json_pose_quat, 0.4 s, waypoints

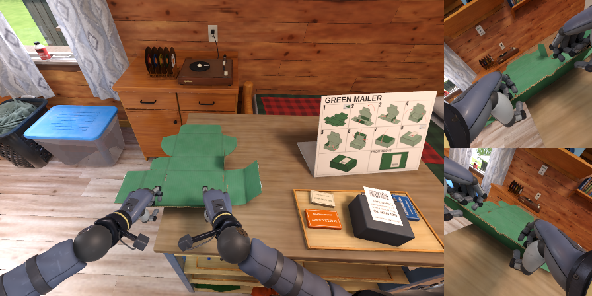R 444 -35 42, 40 16 -90, 92 -5 39, 11, tips 17 28 106, 18 66 108, 6 43 75, -9 40 66, -22 39 60. L 479 111 40, 29 -32 -90, -84 36 -40, 11, tips 17 -29 106, 17 -66 108, 6 -43 74, -10 -40 66, -21 -39 59. Base. Head -12 46. Camera 129 -17 631, 68 -15 -72, -22 -98 0
{"right": {"position": [0.444, -0.035, 0.042], "rotation": [0.084, 0.696, 0.684, 0.201], "gripper": 0.011, "thumb": [0.017, 0.028, 0.106], "index": [0.018, 0.066, 0.108], "middle": [0.006, 0.043, 0.075], "ring": [-0.009, 0.040, 0.066], "little": [-0.022, 0.039, 0.060]}, "left": {"position": [0.479, 0.111, 0.040], "rotation": [0.037, -0.523, 0.824, -0.217], "gripper": 0.011, "thumb": [0.017, -0.029, 0.106], "index": [0.017, -0.066, 0.108], "middle": [0.006, -0.043, 0.074], "ring": [-0.010, -0.040, 0.066], "little": [-0.021, -0.039, 0.059]}, "base": [0.000, 0.000, 0.000], "head": [-0.218, 0.803]}

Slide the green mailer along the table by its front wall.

{"right": {"position": [0.442, -0.034, 0.043], "rotation": [0.080, 0.694, 0.688, 0.199], "gripper": 0.005, "thumb": [0.017, 0.033, 0.106], "index": [0.018, 0.061, 0.108], "little": [-0.021, 0.039, 0.059]}, "left": {"position": [0.479, 0.111, 0.042], "rotation": [0.032, -0.524, 0.824, -0.212], "gripper": 0.005, "thumb": [0.017, -0.034, 0.106], "index": [0.017, -0.061, 0.108], "little": [-0.021, -0.039, 0.060]}}
